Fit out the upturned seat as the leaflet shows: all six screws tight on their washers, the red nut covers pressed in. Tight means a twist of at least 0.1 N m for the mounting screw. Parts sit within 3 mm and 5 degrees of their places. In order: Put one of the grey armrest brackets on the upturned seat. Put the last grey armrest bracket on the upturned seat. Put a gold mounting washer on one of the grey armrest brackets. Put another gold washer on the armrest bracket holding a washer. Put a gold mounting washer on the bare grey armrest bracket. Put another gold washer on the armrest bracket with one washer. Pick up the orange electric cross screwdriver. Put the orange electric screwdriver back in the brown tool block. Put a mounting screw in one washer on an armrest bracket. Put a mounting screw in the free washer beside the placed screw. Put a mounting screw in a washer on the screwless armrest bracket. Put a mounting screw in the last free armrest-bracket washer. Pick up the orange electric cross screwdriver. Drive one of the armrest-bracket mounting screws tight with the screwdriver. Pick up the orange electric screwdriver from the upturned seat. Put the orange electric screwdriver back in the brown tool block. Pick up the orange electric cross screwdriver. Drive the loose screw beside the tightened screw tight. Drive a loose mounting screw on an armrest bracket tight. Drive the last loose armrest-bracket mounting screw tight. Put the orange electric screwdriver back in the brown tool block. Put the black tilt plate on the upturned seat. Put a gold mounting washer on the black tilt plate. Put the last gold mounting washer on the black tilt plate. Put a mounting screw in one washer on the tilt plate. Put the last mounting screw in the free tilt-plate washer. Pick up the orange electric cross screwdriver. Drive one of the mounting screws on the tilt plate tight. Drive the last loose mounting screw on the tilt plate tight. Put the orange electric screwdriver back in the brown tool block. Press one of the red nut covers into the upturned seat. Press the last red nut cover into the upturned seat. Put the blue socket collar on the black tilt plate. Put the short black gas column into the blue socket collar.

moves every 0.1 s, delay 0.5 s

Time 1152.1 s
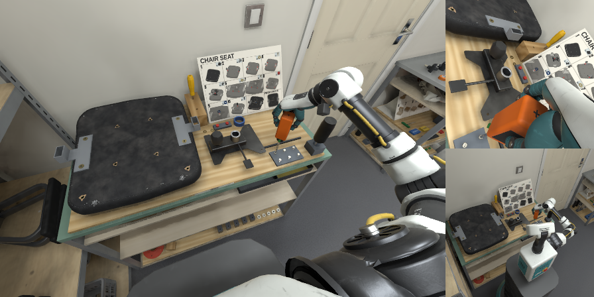C551 R556617377500600501414500551035t514521624i525571625m507572626r490544556l478542551e604585292 E480550

hold
hold
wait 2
R499497499
hold
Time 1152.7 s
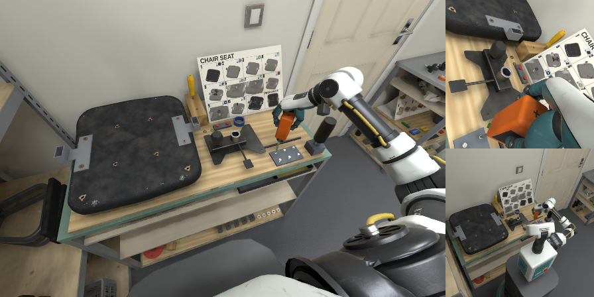C551 R556617377500600501414500551035t514521624i525571625m507572626r490544556l478542551e604585292 E480550

hold
R499496499
R499495499
R499495499
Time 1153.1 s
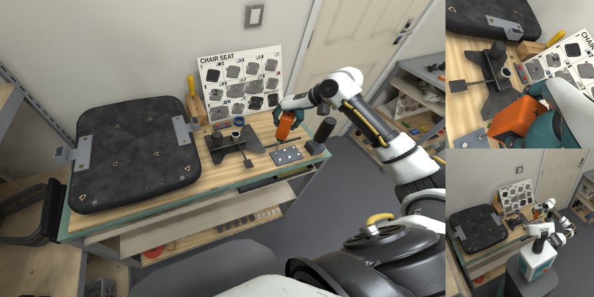C551 R556617377500600501414500551035t514521624i525571625m507572626r490544556l478542551e604585292 E480550

R499495499
R499495499
R499495499
R499495499
